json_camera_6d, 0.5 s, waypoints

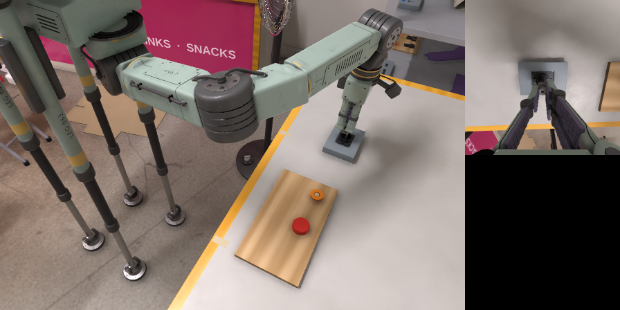R 291 -83 858, 1 67 75, -51 64 -57, 11. Base. Camera 664, -1 -67 -74
{"arm": {"position": [0.291, -0.083, 0.858], "rotation": [0.861, 0.376, -0.342, -0.509, 0.644, -0.571], "gripper": 0.011}, "base": [0.000, 0.000, 0.000]}

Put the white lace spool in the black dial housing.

{"arm": {"position": [0.297, -0.069, 0.868], "rotation": [0.861, 0.380, -0.337, -0.508, 0.644, -0.572], "gripper": 0.007}, "base": [0.000, 0.000, 0.000]}
